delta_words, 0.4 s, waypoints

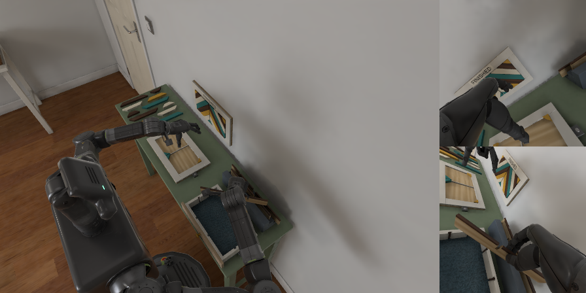R 38 1002 543, 2 100 9, 19 -9 98, 3, tips 15 36 125, 24 54 125, 7 54 126, -10 41 60, -22 41 54. L -169 989 838, 21 97 14, -80 26 -54, 96, tips 15 12 123, 23 -106 124, 6 -106 125, -10 -40 66, -22 -39 60. Base. Camera 1185, -2 78 62, 100 2 0

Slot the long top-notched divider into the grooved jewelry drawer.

R left 5 up 5 near 6 tipaway 1 ccw 27 close 3t500506498i499499500m499497499r500500500l500500500 L right 0 tipaway 0t500500500i499500500m500500500r500500500l500500500 B500500500
